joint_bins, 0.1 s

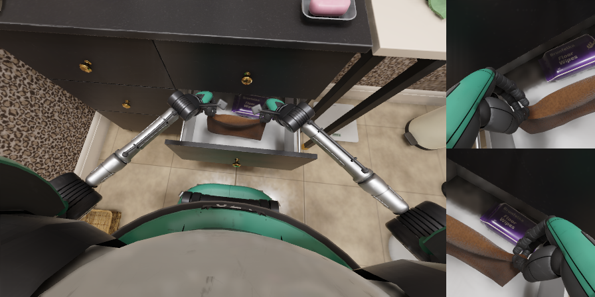R joints 22 34 -44 104 12 -56 54, 464 -99 573, -9 20 -98, 100 0 -9, 0, tips 17 44 122, 20 60 126, 4 58 126, -12 51 122, -27 54 109. L joints 18 28 -37 103 10 -57 47, 473 96 574, -8 -20 -98, -100 0 8, 0, tips 16 -43 122, 21 -58 126, 4 -55 125, -12 -50 122, -28 -52 110. Torso joints 161. Base. Head 6 60. Camera 159 7 1170, 28 5 -96, 10 -99 -2

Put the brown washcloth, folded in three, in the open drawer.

128 127 128 124 127 131 128 0 128 128 128 128 128 128 128 128 128 128 128 128 128 128 128 129 127 128 124 127 131 128 0 128 128 128 128 128 128 128 128 128 128 128 128 128 128 128 128 128 128 128 128 128
